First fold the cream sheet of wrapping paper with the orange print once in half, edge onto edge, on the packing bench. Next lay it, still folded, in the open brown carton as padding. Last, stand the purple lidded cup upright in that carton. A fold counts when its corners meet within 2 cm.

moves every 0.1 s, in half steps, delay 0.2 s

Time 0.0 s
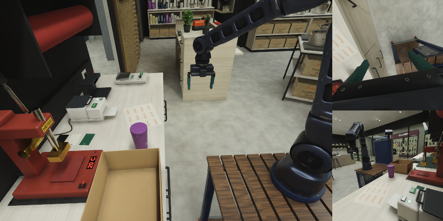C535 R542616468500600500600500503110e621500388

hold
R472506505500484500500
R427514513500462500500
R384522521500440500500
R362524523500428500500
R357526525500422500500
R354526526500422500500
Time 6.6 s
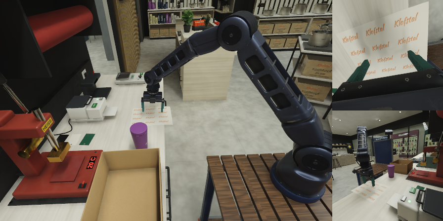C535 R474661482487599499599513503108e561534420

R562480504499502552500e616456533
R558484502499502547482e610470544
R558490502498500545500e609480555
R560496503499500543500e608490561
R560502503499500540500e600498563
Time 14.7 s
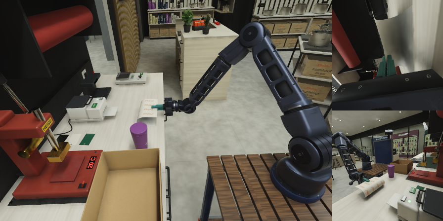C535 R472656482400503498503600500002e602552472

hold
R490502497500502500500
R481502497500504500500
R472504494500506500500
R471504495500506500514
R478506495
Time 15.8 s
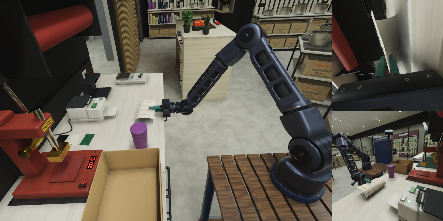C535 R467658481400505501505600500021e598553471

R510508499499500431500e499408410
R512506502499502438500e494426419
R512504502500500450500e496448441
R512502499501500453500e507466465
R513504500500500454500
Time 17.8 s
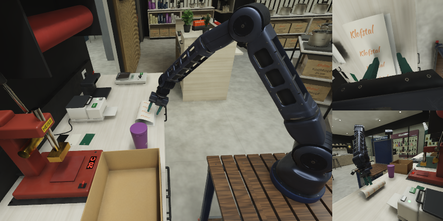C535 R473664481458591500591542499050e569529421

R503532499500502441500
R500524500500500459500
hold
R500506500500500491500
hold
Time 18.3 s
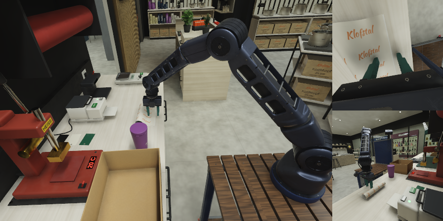C535 R474670481501600500600499498050e550540412

hold
hold
R500498500499500477481
R497492501500500454463
R487490500499498438500
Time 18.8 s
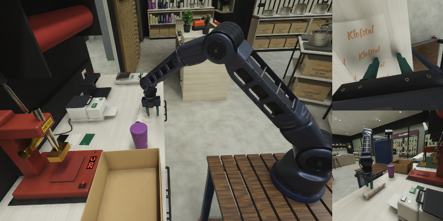C535 R474670481505600500600495498050e548542411

R479494497499500438500
R473498499501500457500
R474506497500500479500
R484510500500500513500
R491512500499500543500
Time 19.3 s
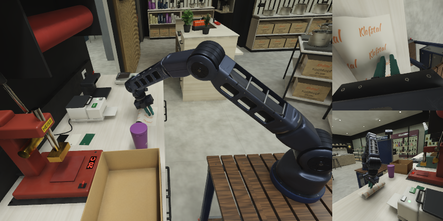C535 R471669481537593499593463499013e534557410

R498514499500500568500
R501516498500500580505
R503510499500500584500
R503502499500500580524
R500496500502500567500
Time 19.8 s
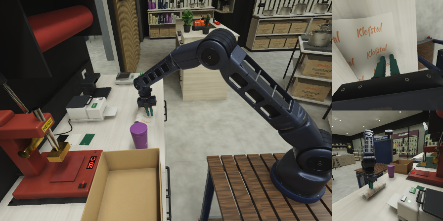C535 R469670482512599500599488499012e543547412

R500498500501500553519
R491500500
R487506500499500518520
R476506498
R475510500500500504520
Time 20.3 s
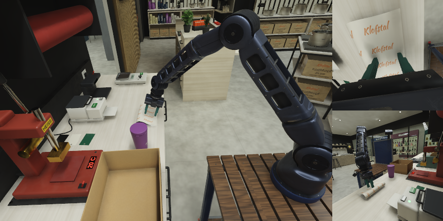C535 R468667482468595500595532499064e563533421

R469506499
R473510499
R467508498500500500500
R466510500499500493500
R473516499499500481500
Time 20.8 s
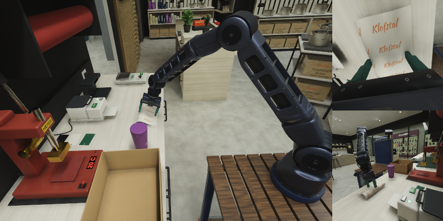C535 R464666482468595501595532499093e561534420

R482520499500500470500
R489522499500500466500
R494522499499500463500e431552467
R496522500499500463500
R498520499500500466500
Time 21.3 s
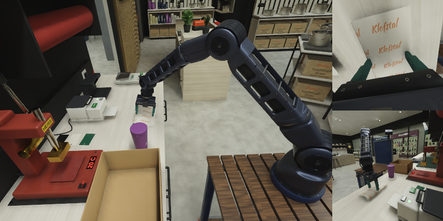C535 R460668482485599500599515499093e551541416

R498514499501500478500
hold
R500508500500500496500
hold
hold
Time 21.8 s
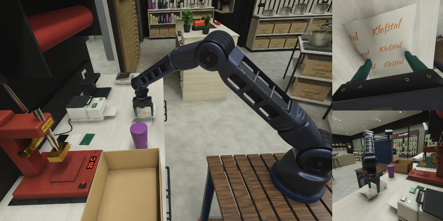C535 R459670482501600500600499499093e542549412

hold
hold
hold
R498472499498496470500
R496436500498488449507
R486416497495462450500
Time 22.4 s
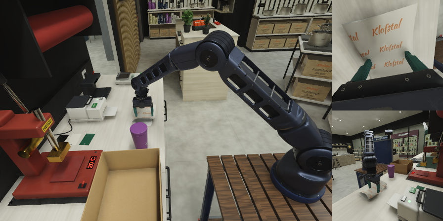C535 R459670482501600500600499499093e542549412

R481418494488436471514
R475442491482412495500
R471464491477400508505
R471482491478394515500
R470494488479392518500
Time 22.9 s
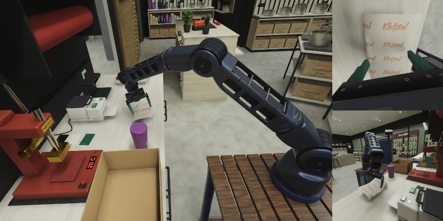C535 R457658481524597500593477528107e537555413

R471506486482392520500
R472516485486392522500
R475532484491392525500
R479544484494396524500e529486534
R485558485497422519500
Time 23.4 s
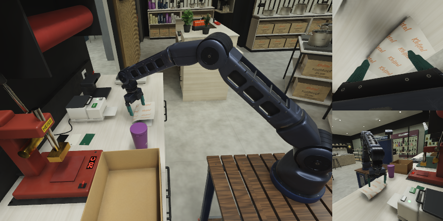C535 R450657478510599500544495590109e544551420

R490564490499452511500
R496560495
R499548497499492502500
R500530500
hold
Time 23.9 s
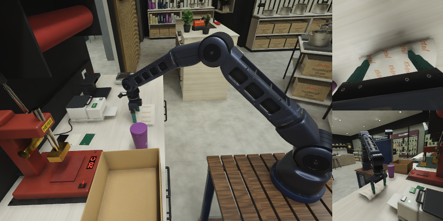C535 R448669476500600500502500600109e546551425

hold
hold
R504470500500516500497
R510438499500534500490
R520422497500566500500
R528434495500592500490
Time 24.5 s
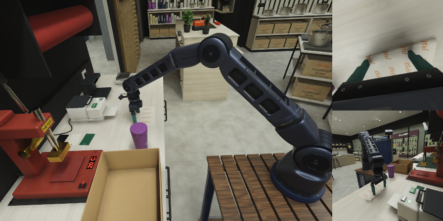C535 R448670476500600500502500600109e546552426

R534460496500612500500
R538478498500620500493
R537492499500622500500e496478448
R537502499500620500500e491484450
R535512498500616500500e487490452
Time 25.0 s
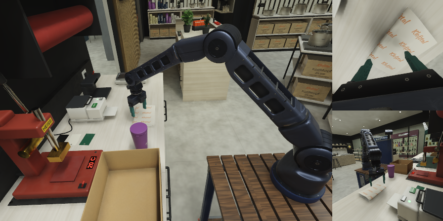C535 R454659475500600500566500575092e549544418

R534518500500608500500
R525518500500580500500
R515512501500550500500
R507506499500524500500
hold
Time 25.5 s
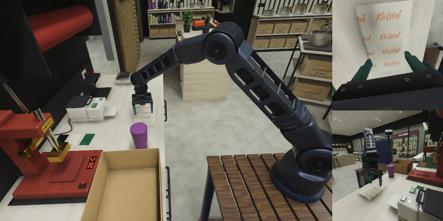C535 R460661475500600500599500512092e547541409

hold
hold
hold
R504518497500504500500
R506536497500510500500
R506548497
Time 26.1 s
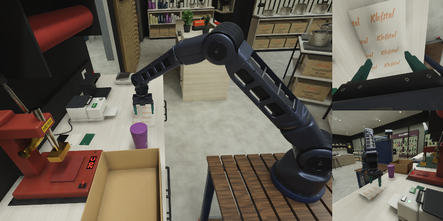C535 R461662475500600500600500505092e547541408

R504544497
R501534498500502500500
R500526500
R500516500
hold
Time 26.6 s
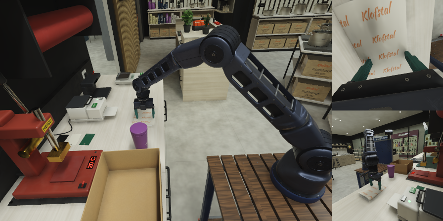C535 R462670475500600500600500501092e545544408

R500506500500500500497
R500506500500500500495
hold
hold
hold
hold
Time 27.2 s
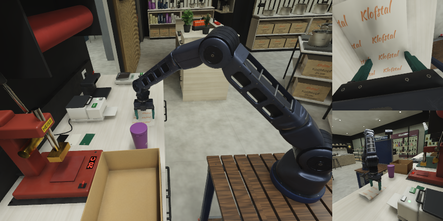C535 R462671475500600500600500500087e544545409

hold
R500506500500500500497
R500506500500500500497
R500506500500500500497
hold
hold
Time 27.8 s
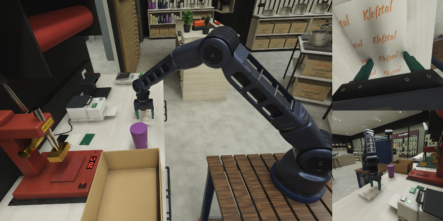C535 R462671475500600500600500500084e544545409

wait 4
R501504498499500497500
hold
R500502500500500496500
hold
hold
R503504499501500498503
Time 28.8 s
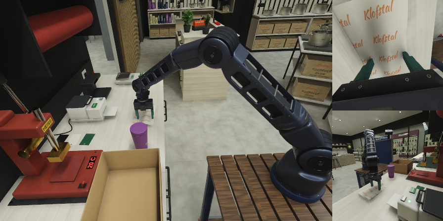C535 R461671475501600500600499500081e544545409

hold
hold
hold
hold
R500504500499500497497
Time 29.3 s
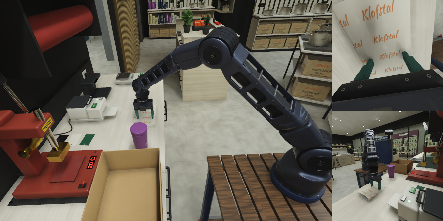C535 R462671475501600500600499500081e544545408

hold
hold
R500504500499500497496
hold
R500504500501500498503
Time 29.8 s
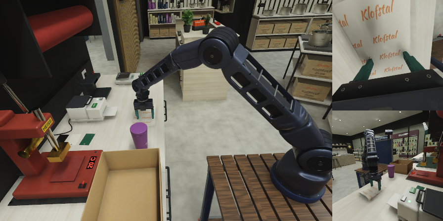C535 R462671475501600500600499500081e544545409

hold
hold
R501482498
R500462500498494499513
R489444508498466499500
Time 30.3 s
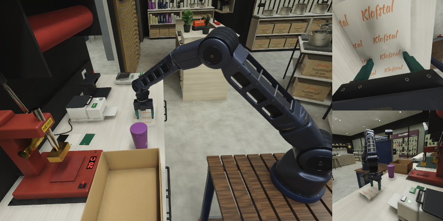C535 R461671475501600500600499500083e544545408

R477442517499432502508
R467454523499404502500
R463466526499394502500
R461480526499390502500e505520550
R461492529499390502504
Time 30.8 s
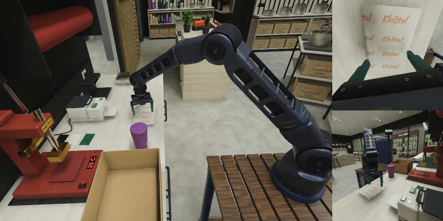C535 R458661477501600500593499536104e547543412

R461502529499388502500
R463508530500390500500
R461514529500390500500
R463524530500394500500
R473538524500420500500
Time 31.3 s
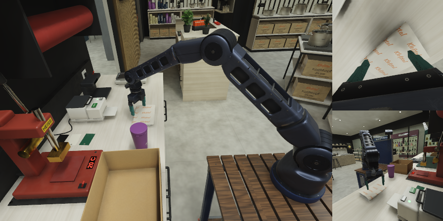C535 R450660483500600500542500591108e547548423

R485554515500450500500
R493554505
R497546501
R500528500
hold
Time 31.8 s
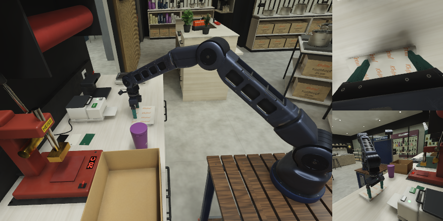C535 R446669487501600500498500600108e545557431

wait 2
R502506501500500500500
hold
R500498500
R500484500500500500500
R497474501
R491472500
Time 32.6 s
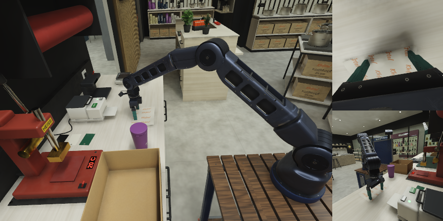C535 R446671487500600500498500600108e545558432

R487484500
R485502499
R488516501
R493526501
R497526501
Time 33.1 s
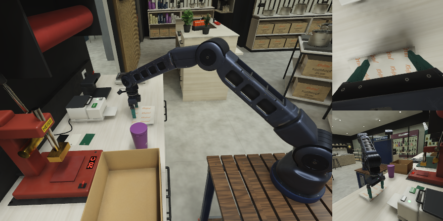C535 R444667487500600500498500600108e545558432

hold
hold
hold
hold
hold
